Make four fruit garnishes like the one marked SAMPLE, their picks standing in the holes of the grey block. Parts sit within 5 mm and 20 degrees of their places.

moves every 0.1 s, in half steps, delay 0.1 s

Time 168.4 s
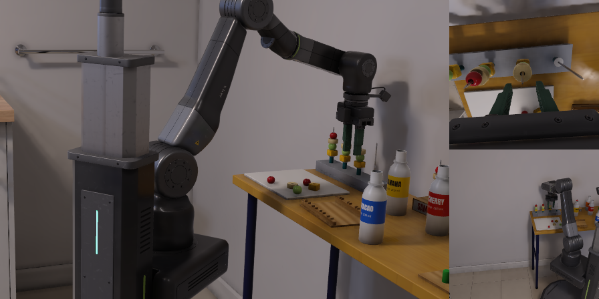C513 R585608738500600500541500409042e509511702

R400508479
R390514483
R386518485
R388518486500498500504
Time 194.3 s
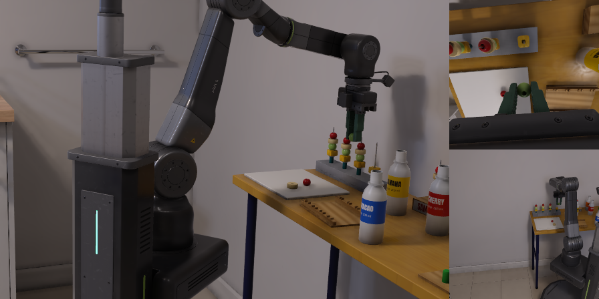C513 R593595723500600499541500409022e508508694

R556500519501502498500
R550500518
R535500513
R519500507
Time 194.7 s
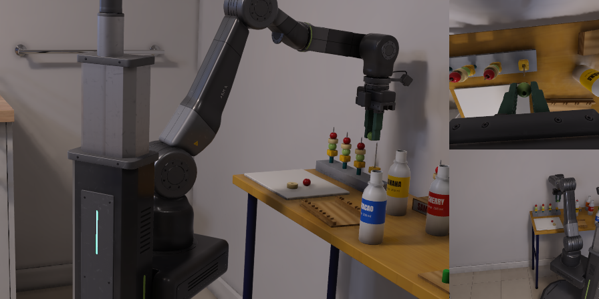C513 R602595726500600500540500408022e517514698

R510500504
R506500502
hold
R500498500
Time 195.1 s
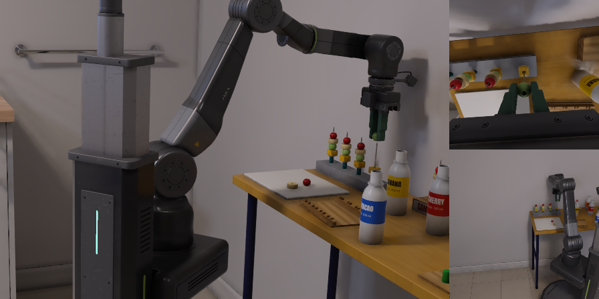C513 R604596727500600500540500408022e518515699

hold
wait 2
R497500498
R498502499
R498506499
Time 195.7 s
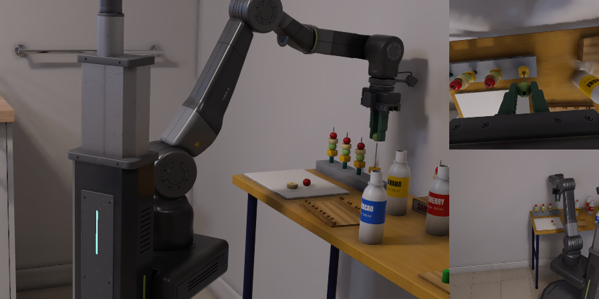C513 R604596727500600500540500408022e518515699

R498508499
R498510499
R498514499
R496522500
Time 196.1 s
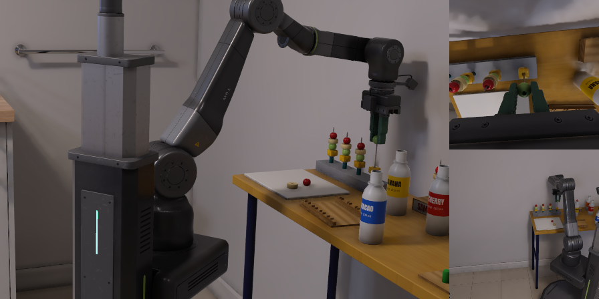C513 R604599727500600500540500408022e519515699

R496528500
R498530499
R498530499
R498530499
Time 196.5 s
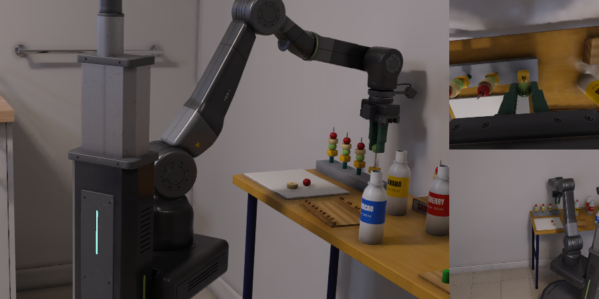C513 R604605727500600500540500408022e521516700

R498528499
R498528499
R497528498
R496520500
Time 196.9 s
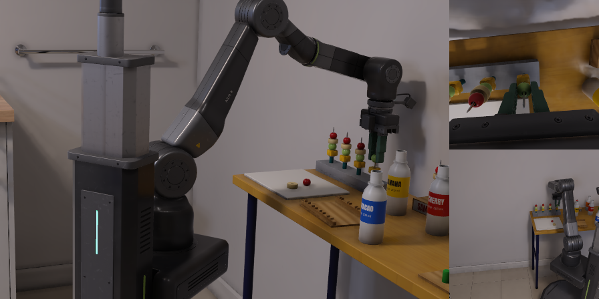C513 R604612727500600500540500408022e522518701

R496510500
hold
R498500499
hold
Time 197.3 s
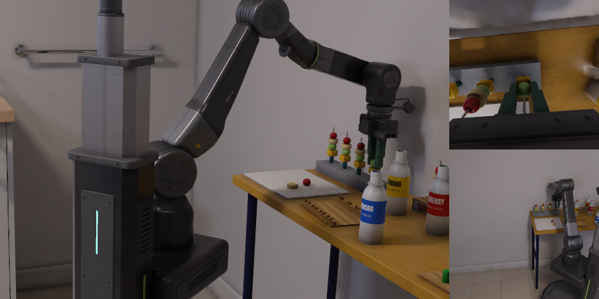C513 R604614727500600500540500408022e523518701

hold
hold
R498498499500500500514
R498498499500500500511
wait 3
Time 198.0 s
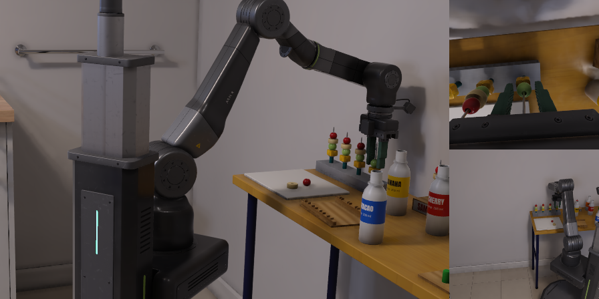C513 R604614727500600500540500408033e523518701

hold
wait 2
R487496494
R474494488
R459492483
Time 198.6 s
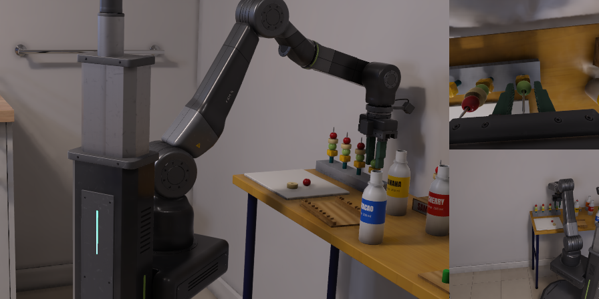C513 R601613725500600500540500408033e521517700

R447494478500500500505
R433496479
R421500483500498500503
R408504492
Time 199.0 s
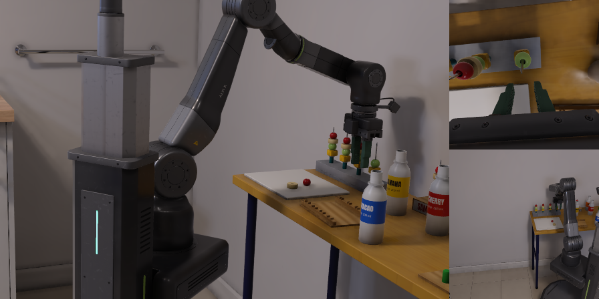C513 R586613722500600500541500409037e511510696

R398506497
R393510501
R395512505500500500503
R404514506
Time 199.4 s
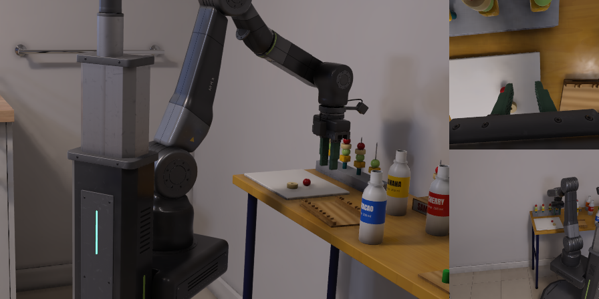C513 R567615722501600500541499409036e496504692

R417514504501498503500
R432520502
R448524500
R465530499500500500500
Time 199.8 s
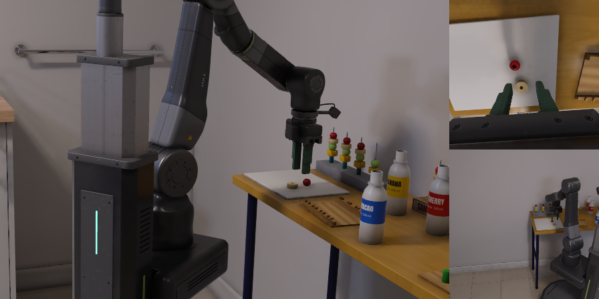C513 R552619722500600500542500409039e489502689

R478534501
R490536501
R498532499
R501524498
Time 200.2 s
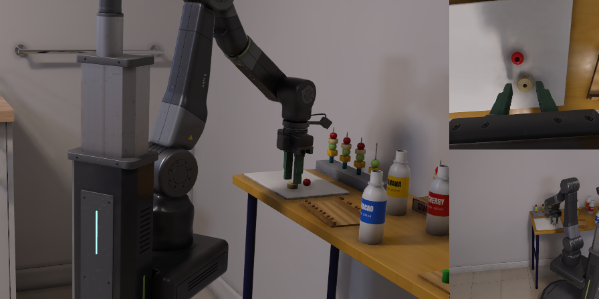C513 R550628723500600500542500409039e491503692

R500514500
R498506499
R498504499
hold
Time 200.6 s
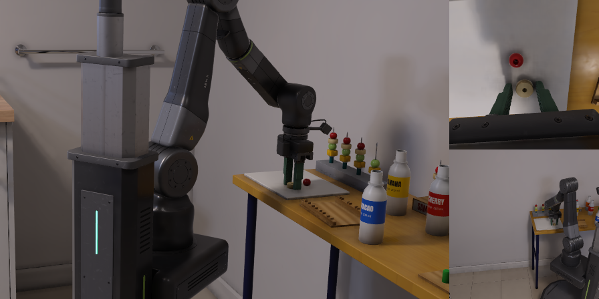C513 R550629722500600500542500409039e493504693

hold
hold
R500498500500500500494
hold
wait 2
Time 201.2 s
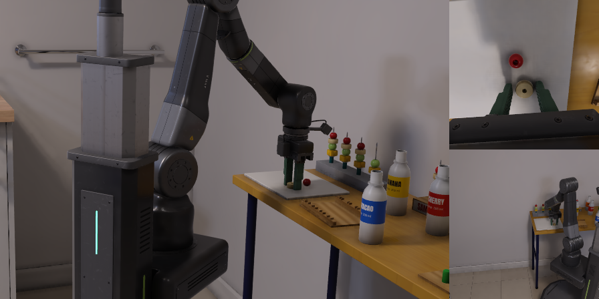C513 R550629723500600500542500409039e493504693

hold
R498500499500500500494
hold
R497500501500500500494
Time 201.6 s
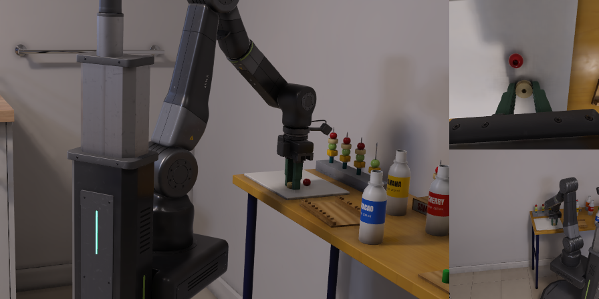C513 R550629722500600500542500409027e493504694

hold
R498498499500500500494
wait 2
R500488500
R498476499
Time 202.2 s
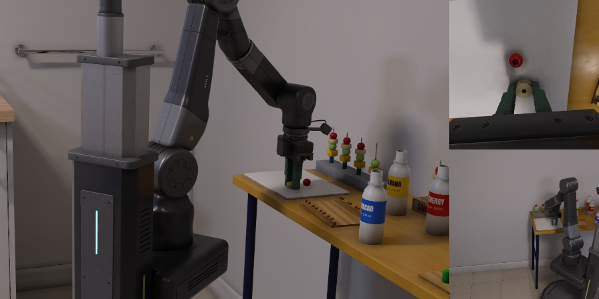C513 R550629722500600500542500409026e492504693

R498464499
R500456500
R509450501
R523446501
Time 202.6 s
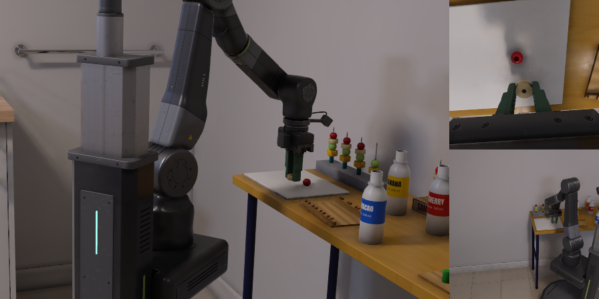C513 R550621723500600500542500409026e488502689

R542444501
R559442504
R576442508
R586444507
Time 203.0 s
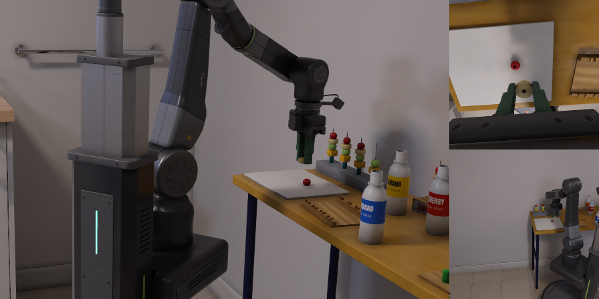C513 R563607723500600500542500409026e491502689

R590448507
R590454507501502498500
R587462508
R584472506
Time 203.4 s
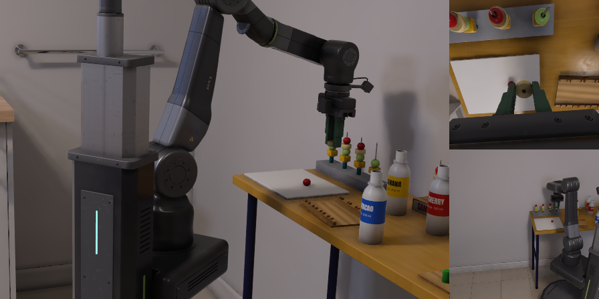C513 R582597725500600500541500409026e502506693

R577484506
R567494507
R558498506
R552500504
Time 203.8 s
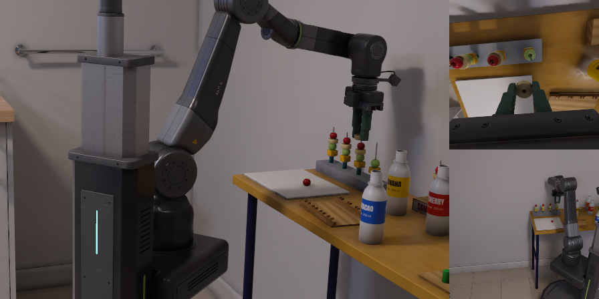C513 R596596726500600500541500409026e513512697

R536502504
R519502500498502499500
R510498499
R506498499
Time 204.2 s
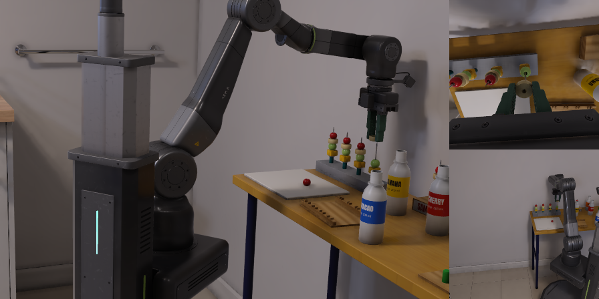C513 R603596727500600500540500409026e518514699

R503500499
hold
R498498499
hold
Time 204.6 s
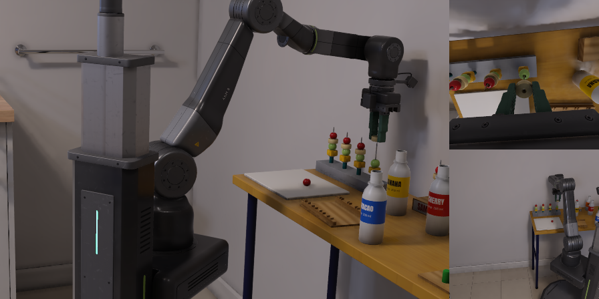C513 R604596727500600500540500408026e518515699

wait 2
R498500499
R500502500
R500506500
R497510501
R496512500
